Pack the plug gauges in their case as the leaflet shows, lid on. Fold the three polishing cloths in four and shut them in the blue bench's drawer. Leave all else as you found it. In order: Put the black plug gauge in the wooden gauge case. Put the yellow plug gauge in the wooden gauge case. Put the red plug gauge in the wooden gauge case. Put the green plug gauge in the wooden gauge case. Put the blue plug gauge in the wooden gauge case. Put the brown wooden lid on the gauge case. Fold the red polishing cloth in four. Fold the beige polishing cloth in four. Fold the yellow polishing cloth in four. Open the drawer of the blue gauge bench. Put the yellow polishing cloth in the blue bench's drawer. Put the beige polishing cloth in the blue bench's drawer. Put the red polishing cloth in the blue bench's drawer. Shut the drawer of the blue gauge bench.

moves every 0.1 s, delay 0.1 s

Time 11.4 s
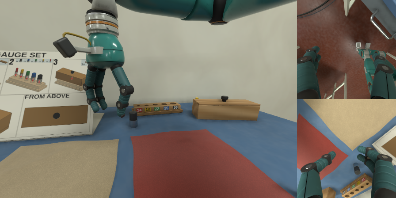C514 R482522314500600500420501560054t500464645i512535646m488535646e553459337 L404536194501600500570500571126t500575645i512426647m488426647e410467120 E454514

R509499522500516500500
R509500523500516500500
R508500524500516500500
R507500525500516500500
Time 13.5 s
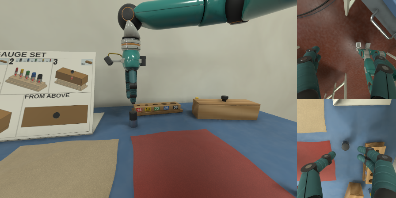C514 R489526347500600500480500598054t500464645i512535646m488535646e563460337 L404536194501600500570500571126t500575645i512426647m488426647e410467120 E454514

R500521500
R500521500
R500518500
R500514500
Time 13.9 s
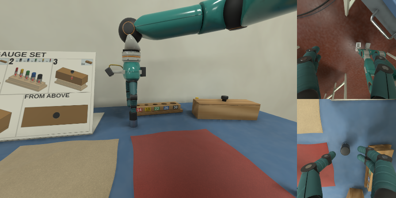C514 R489535347500600500480500598054t500464645i512535646m488535646e562464338 L404536194501600500570500571126t500575645i512426647m488426647e410467120 E454514

R500510500
R500506500
hold
hold
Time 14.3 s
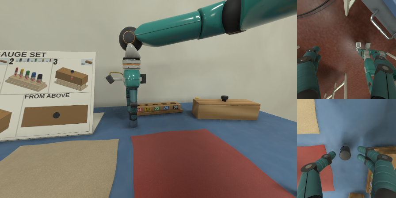C514 R489538347500600500480500598054t500464645i512535646m488535646e562465338 L404536194501600500570500571126t500575645i512426647m488426647e410467120 E454514

Rt500504500i500496500m500496500
Rt500505500i500495500m500495500
hold
Rt500505500i500495500m500495500
Rt500505500i500495500m500495500
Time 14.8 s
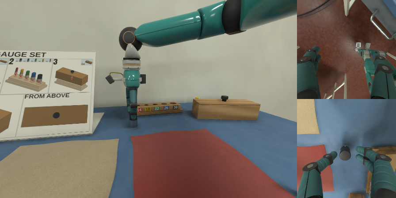C514 R489538347500600500480500598044t500469645i512530646m488530646e562465338 L404536194501600500570500571126t500575645i512426647m488426647e410467120 E454514

Rt500505500
Rt500505500i500495500m500495500
Rt500505500i500496500m500496500
Rt500505500i500496500m500496500
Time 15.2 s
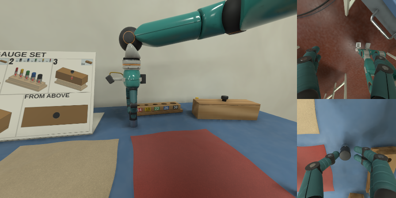C514 R489538347500600500480500598033t500475645i512525646m488525646e562465338 L404536194501600500570500571126t500575645i512426647m488426647e410467120 E454514

Rt500499500i500496500m500496500
Rt500499500i500496500m500496500
Rt500498500i500496500m500496500
Ri500496500m500496500
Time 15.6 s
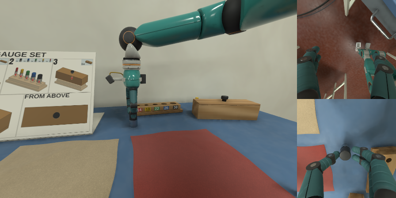C514 R489538347500600500480500598029t500475646i512520646m488520646e562465338 L404536194501600500570500571126t500575645i512426647m488426647e410467120 E454514

Ri500496500m500496500
Ri500496500m500496500
Ri500496500m500496500
Ri500496500m500496500
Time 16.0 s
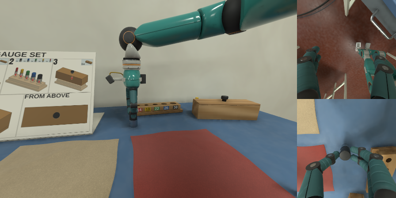C514 R489538347500600500480500598024t500474646i512516646m488516646e562465338 L404536194501600500570500571126t500575645i512426647m488426647e410467120 E454514

Ri500496500m500496500
Ri500496500m500496500
Ri500495500m500501500
Rt500503499i500498499m500498499
Rt500511497i500494497m500493497
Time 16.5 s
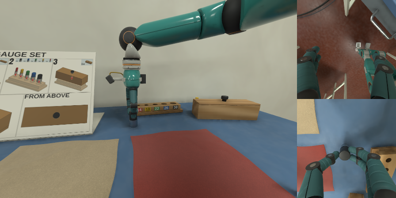C514 R489538347500600500480500598022t500474646i512512647m488514647e562465338 L404536194501600500570500571126t500575645i512426647m488426647e410467120 E454514

Rt500515495i500491496m500489496
hold
hold
Ri500491496
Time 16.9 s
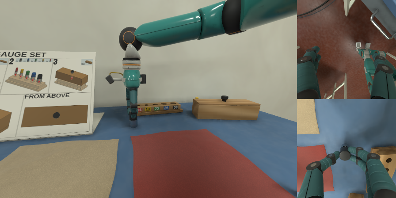C514 R489538347500600500480500598018t500476645i512511646m488512646e562465338 L404536194501600500570500571126t500575645i512426647m488426647e410467120 E454514

hold
Rt500513496i500490496
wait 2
R500492500
R500484500500500501500
R500476500
R502473502t500514495m500489496
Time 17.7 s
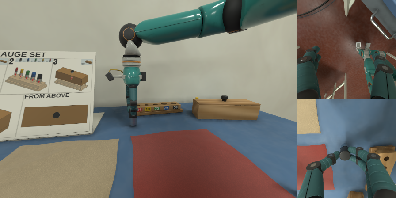C514 R489534347499600500480500598018t500476645i512511646m488512646e563463337 L404536194501600500570500571126t500575645i512426647m488426647e410467120 E454514

R510472510t500516494i500488495m500487495
R519475520t500518493i500487494m500486494
R525482525e519489495
R528490527e518492495
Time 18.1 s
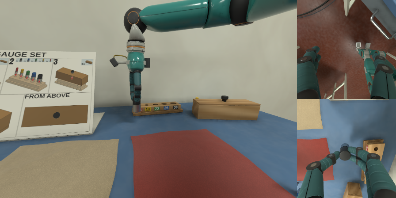C514 R494523353499600500480500598018t500477645i512511646m488512646e569458336 L404536194501600500570500571126t500575645i512426647m488426647e410467120 E454514

R528495527e516496496
R527499526e515497496
R526500526
R527499526
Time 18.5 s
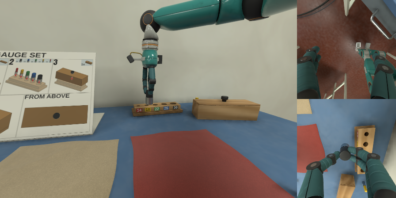C514 R506521364499600500480500598018t500477645i512511646m488512646e576457334 L404536194501600500570500571126t500575645i512426647m488426647e410468120 E454514

R529500526
R529499526
R529499527
R529499527
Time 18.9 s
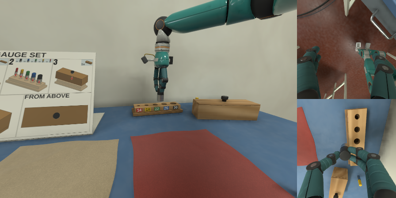C514 R519521376499600500480500598018t500477645i512511646m488512646e581457333 L404536194501600500570500571126t500575645i512426647m488426647e410468120 E454514

R528499525
R526499522501500500500
R520500518
R514500513
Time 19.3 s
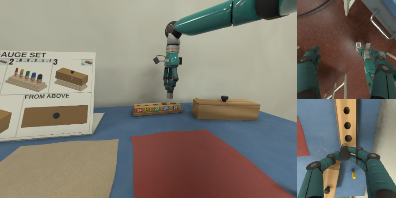C514 R530521386499600500480500598018t500477645i512511646m488512646e583458332 L404536194501600500570500571126t500575645i512426647m488426647e410468120 E454514

R507499506
hold
R500499500
hold
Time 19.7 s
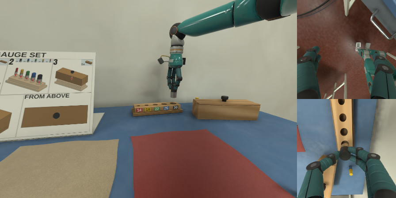C514 R533521389499600500480500598018t500477645i512511646m488512646e583458332 L404536194501600500570500571126t500575645i512426647m488426647e410468120 E454514

R499500500
R499504500500500499500
R500508499
R500510499501500499500
R500510499
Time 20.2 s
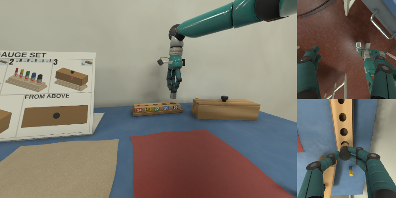C514 R533524389500600500480500598018t500477645i512511646m488512646e583459332 L404536194501600500570500571126t500575645i512426647m488426647e410468120 E454514

R500510499501500499500
R500509499
R500505500
hold
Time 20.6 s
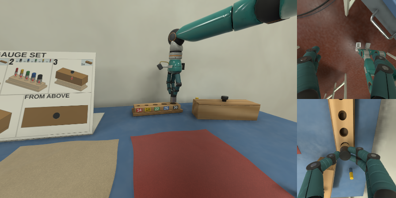C514 R533528388501600502480499598018t500477645i512511646m488512646e583460332 L404536194501600500570500571126t500575645i512426647m488426647e410468120 E454514

hold
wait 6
R501500499
R501502499
R500504499
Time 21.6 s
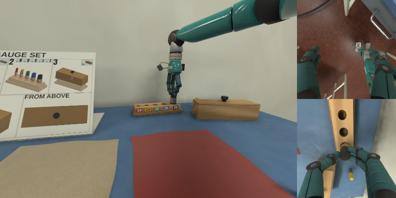C514 R533529388501600502480499598018t500477645i512511646m488512646e583460332 L404536194501600500570500571126t500575645i512426647m488426647e410468120 E454514

R499504499
R500504500
R500504500t500517494m500485494
R500504500
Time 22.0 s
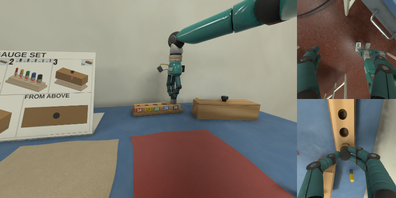C514 R533531388501600502480499598018t500477645i512511646m488512646e583461333 L404536194501600500570500571126t500575645i512426647m488426647e410468120 E454514

R500503500
R500503500
R500504500
R500504500
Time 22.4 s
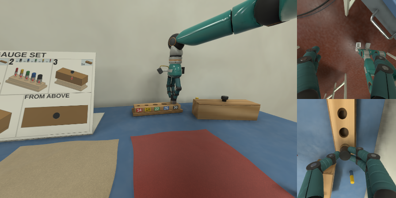C514 R533532388501600502480499598018t500477645i512511646m488512646e583461333 L404536194501600500570500571126t500575645i512426647m488426647e410468120 E454514

R500504500
R500504500
R500504500
R500504500
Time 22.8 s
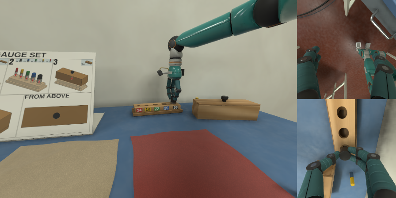C514 R533535388501600501480499598018t500477645i512511646m488512646e583462333 L404536194501600500570500571126t500575645i512426647m488426647e410468120 E454514

R500504500e499498500
R500506500
R501499500
R501499500
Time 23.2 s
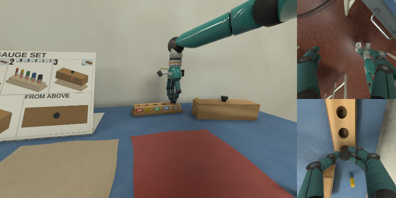C514 R533535388501600502480498598017t500477645i512511645m488512646e582461333 L404536194501600500570500571126t500575645i512426647m488426647e410467121 E454514

hold
hold
hold
hold
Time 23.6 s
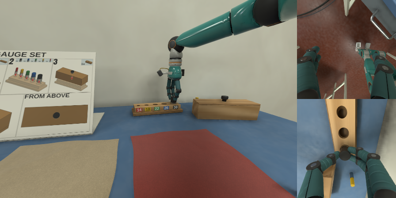C514 R533534388501600502480499598018t500477645i512511646m488512646e582461333 L404536194501600500570500571126t500575645i512426647m488426647e410467120 E454514

Rt500509498i500494498m500492497
Rt500501500i500499500m500499500
Rt500499500i500501500m500502500
R501501500t500498500i500503500m500503500
Rt500497500i500504500m500504500
Rt500492500i500513500m500512500
Rt500491500i500518500m500514500
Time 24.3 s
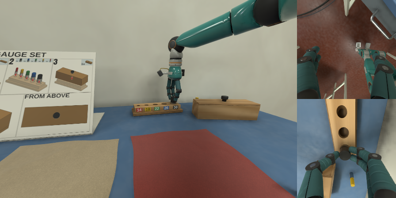C514 R534535388501600502480499598025t500473645i512515646m488516647e583461333 L404536194501600500570500571126t500575645i512426647m488426647e410467120 E454514

Rt500495500i500513500m500512500
Rt500501500
Ri500501500
hold
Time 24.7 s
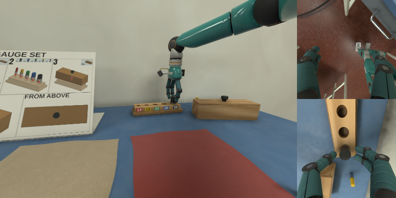C514 R534535388501600502480499598044t500468645i512530646m488529647e583461333 L404536194501600500570500571126t500575645i512426647m488426647e410467120 E454514

hold
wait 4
R499500500
hold
hold
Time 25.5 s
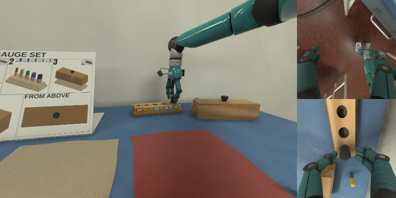C514 R533535388501600502480499598043t500469645i512529646m488529647e582461333 L404536194501600500570500571126t500575645i512426647m488426647e410467120 E454514

hold
R500492500
R500483500
R500478500499500501500
R504479501
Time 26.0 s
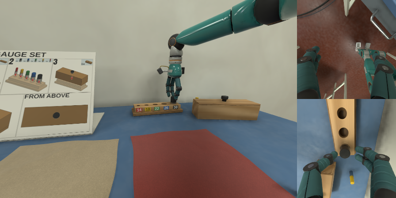C514 R533530388501600502480499598043t500469645i512529646m488529647e583459332 L404536194501600500570500571126t500575645i512426647m488426647e410467120 E454514

R518483506
R532489511
R538495513
R537499513
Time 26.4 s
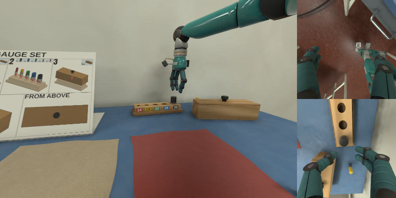C514 R543523391500600501480500598043t500469645i512529646m488529647e587458330 L404536194501600500570500571126t500575645i512426647m488426647e410467120 E454514

R537501513
R536501512
R534502511
R530503510
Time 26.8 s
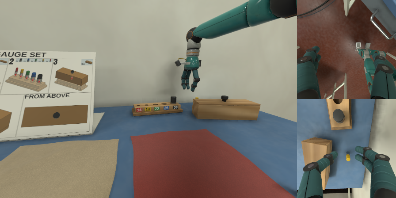C514 R558524397500600500480500598043t500469645i512529646m488529647e590458329 L404536194501600500570500571126t500575645i512426647m488426647e410467120 E454514

R524503507
R517502505
R509501503
hold
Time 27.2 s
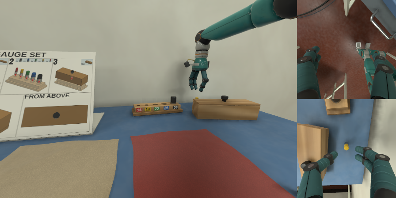C514 R568525400500600500480500598043t500469645i512529646m488529647e591459329 L404536194501600500570500571126t500575645i512426647m488426647e410467120 E454514

hold
R500504500t500504500i500497500m500497500
R501509500t500504499m500496499
R501515500t500503500m500497500
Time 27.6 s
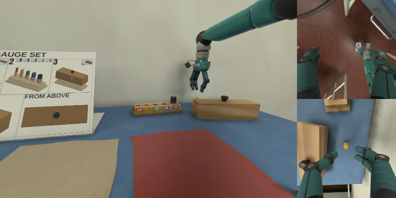C514 R568527400500600500480500598039t500472645i512528646m488527646e591459329 L404536194501600500570500571126t500575645i512426647m488426647e410467120 E454514

R502519500t500505499i500496499m500496499
R502521500t500511497i500492498m500492498
R502520501t500499500i500500501m500500501
R501516501500501500500t500496501i500502501
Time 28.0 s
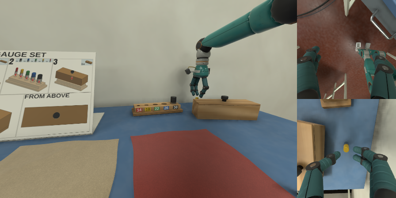C514 R569535400500600500480500598026t500479643i512522645m488522645e591462329 L404536194501600500570500571126t500575645i512426647m488426647e410467120 E454514

R501511500m500504501
R501506500
hold
R500500500
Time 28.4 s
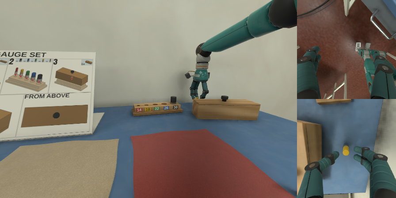C514 R569538400500600500481500598036t500473645i512526646m488526646e590463330 L404536194501600500570500571126t500575645i512426647m488426647e410467120 E454514

hold
Rt500503500i500496500m500496500
Rt500504500i500495500
Rt500504500m500496500
Rt500504500i500495500m500496500
Rt500504500i500495500m500496500
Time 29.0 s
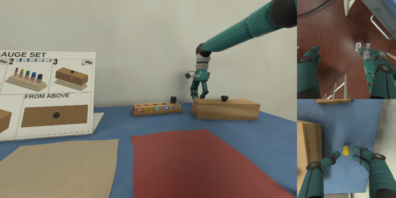C514 R569538400500600500481500598027t500477645i512521646m488521646e590463330 L404536194501600500570500571126t500575645i512426647m488426647e410467120 E454514

Rt500504500m500496500
Rt500504500i500495500m500496500
Rt500504500i500495500m500496500
Rt500504500i500495500m500496500
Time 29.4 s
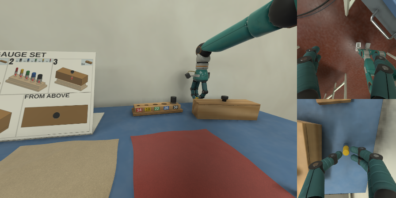C514 R569538400500600500481500598017t500482645i512515646m488517646e590463330 L404536194501600500570500571126t500575645i512426647m488426647e410467120 E454514

Rt500504500i500495500m500496500
Rt500504500i500495500m500496500
Rt500499500i500500499m500496500
Ri500500499m500496500
